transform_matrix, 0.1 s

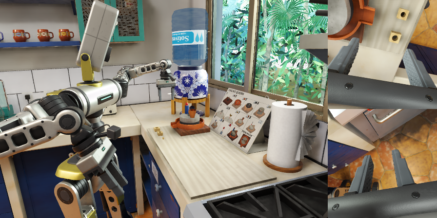R 358 -353 197, 49 12 -86, 25 -97 0, 31. L 228 481 236, 0 0 -100, -82 -58 0, 70. Base. Camera 622 -776 531, -30 92 -27, 95 30 -4
right matrix: 0.836 0.253 0.486 0.358 0.220 -0.967 0.125 -0.353 0.502 0.003 -0.865 0.197; gripper: 0.031
left matrix: 0.579 -0.816 0.003 0.228 -0.816 -0.579 0.002 0.481 0.000 -0.003 -1.000 0.236; gripper: 0.070
base: 0.000 0.000 0.000

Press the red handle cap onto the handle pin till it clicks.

right matrix: 0.837 0.253 0.486 0.358 0.220 -0.967 0.125 -0.352 0.502 0.002 -0.865 0.196
left matrix: 0.578 -0.816 0.001 0.214 -0.816 -0.578 -0.003 0.464 0.003 0.001 -1.000 0.232
